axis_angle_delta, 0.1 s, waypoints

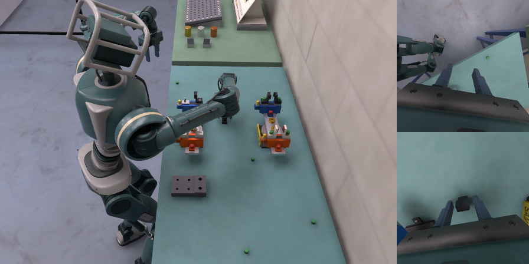R 535 -13 32, 0 0 -100, 82 -58 0, 46. L 337 335 230, 1 -1 -100, 96 27 0, 47. Base. Camera -212 -964 1110, 38 60 -70, 85 -52 2

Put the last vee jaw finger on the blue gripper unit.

right position: 0.0 0.0 0.0; rotation: -0.70 -0.07 -0.71 0.3; gripper: 0.3
left position: 0.0 0.0 0.0; rotation: 0.03 0.01 -1.00 0.4
base: 0.0 -0.1 0.0
